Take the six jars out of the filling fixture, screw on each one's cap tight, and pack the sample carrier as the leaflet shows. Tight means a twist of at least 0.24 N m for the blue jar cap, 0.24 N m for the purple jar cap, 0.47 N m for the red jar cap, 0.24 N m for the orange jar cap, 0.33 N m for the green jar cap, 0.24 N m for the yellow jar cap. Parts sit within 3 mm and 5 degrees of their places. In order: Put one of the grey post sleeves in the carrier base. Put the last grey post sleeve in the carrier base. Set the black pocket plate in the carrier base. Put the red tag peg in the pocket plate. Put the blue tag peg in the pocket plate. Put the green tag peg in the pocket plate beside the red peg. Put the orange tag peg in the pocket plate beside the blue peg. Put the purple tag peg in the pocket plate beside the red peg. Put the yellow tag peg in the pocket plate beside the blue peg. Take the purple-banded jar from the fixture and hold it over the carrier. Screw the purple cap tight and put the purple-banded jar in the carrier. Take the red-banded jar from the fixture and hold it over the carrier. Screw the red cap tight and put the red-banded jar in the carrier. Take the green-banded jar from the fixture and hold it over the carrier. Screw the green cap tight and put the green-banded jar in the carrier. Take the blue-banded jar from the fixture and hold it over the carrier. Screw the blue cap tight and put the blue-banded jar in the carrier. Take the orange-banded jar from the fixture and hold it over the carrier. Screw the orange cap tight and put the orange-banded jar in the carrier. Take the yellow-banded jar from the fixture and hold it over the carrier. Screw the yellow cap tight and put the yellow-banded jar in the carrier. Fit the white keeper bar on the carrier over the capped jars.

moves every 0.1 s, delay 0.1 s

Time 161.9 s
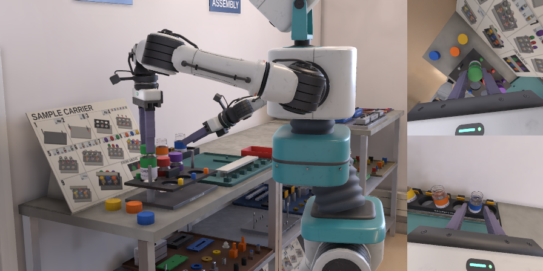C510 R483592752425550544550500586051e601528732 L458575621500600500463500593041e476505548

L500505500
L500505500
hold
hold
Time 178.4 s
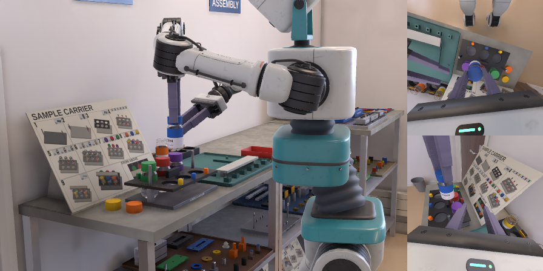C510 R475570675425550458451500587051e595525733 L477557640500600500507500400041e480506566

R497513531500520500500 L503501491500454500500e497498489
R496514534500522499500 L504501490500452500500e498496490
R496514537500524500500 L504501490499448500500e499494490
R497513538500524501500 L504503492500446499500e499494490
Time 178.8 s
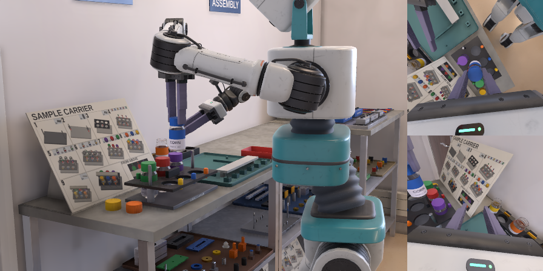C510 R473577690415551483481500598051e596526733 L479557636500600500571500429041e479504561

R498513539500525500500 L503504492500446499500
R498514539500525500500 L503505492500446500500
R498513538500525500500 L502505493499446500500
R498514537500525500500e473500502 L503506494500446499500e500494493
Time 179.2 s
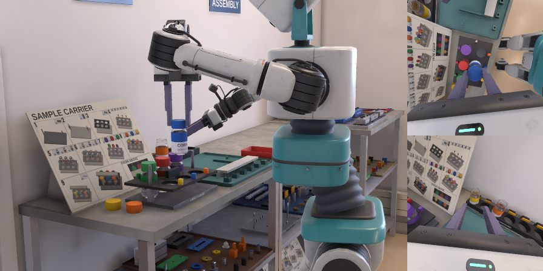C510 R473583706415550514517500599051e590528734 L480559632500600500600500503041e478503558

R498514536500524500500e469500501 L503506494500445500500e501492492
R495514532501519500500 L502507494500445500500e501493493
R492515526501514500500 L502507495500446500500e501494494
R490513519500508500500 L502507495500446499500e501493494
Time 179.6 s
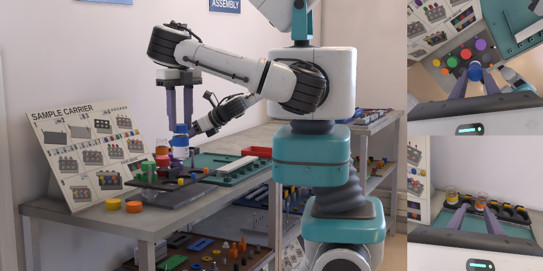C510 R471589721423550540547500588051e578528734 L481562630500600500566500575041e479500554

R489510512 L502506495500446500500
R492505506 L502508495500447500500
R497502501 L502511496500449500500
L501515497500463500500
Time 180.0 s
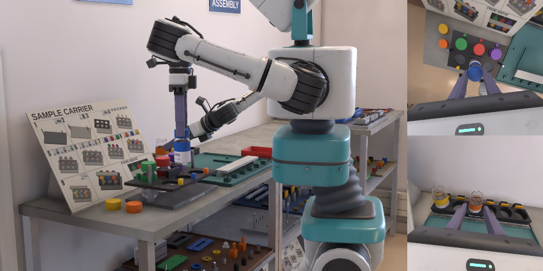C510 R467592725425550544551500586051e575529734 L482566628500600500491500600041e479498552

L501519498500481500500e499502499
L500516499
L500508500500499500500
L500503500
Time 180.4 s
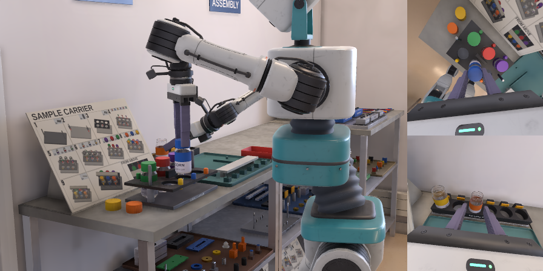C510 R467593725425550544551500586051e575529734 L482572627500600500466500594041e479499552

hold
hold
L500500500500499500500
hold
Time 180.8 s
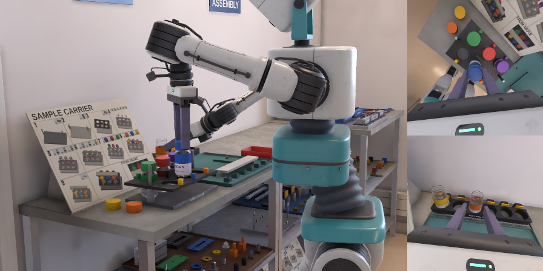C510 R467593725425550544551500586051e575529734 L482573627500600500466500594041e479499552

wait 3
L500500500
L500502500
L500504500
L500506500
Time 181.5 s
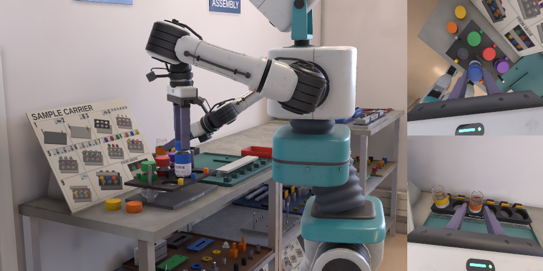C510 R467593725425550544551500586051e575529734 L482574627500600500465500594041e479499552

L500506500
L500505500
L500504500
L500503500
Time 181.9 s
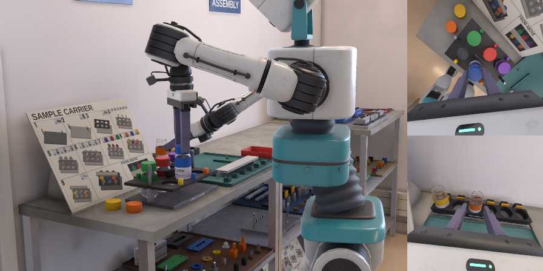C510 R467593725425550544551500586051e575529734 L482576627500600500465500594041e478501552

hold
hold
hold
R494504505 L501509500
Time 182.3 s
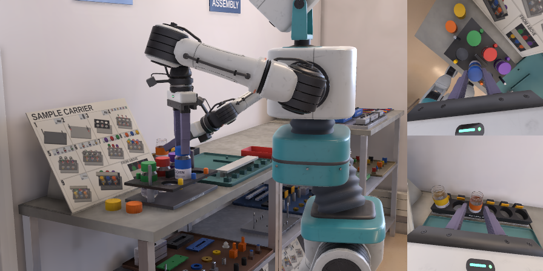C510 R467593725425550544551500586051e575529734 L482577627500600500465500594041e478501552

R487508509 L501519500
R485510510 L500519500
R486510509 L500513500
R488508508 L500510500
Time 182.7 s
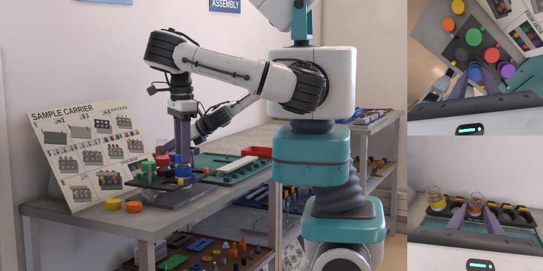C510 R462596729425550544551500586051e572530733 L482584627500600500465500594041e477504553

R489508507 L500510500
R493505504 L500506500
R497501501
hold
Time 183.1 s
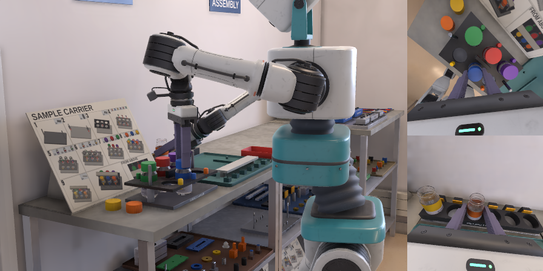C510 R458599731425550544550500586051e568531732 L482587627500600500465500594041e477506553

hold
R500500500500500500460 L500500500500501500511
R500500500500500500460
R500500500500500500460
hold
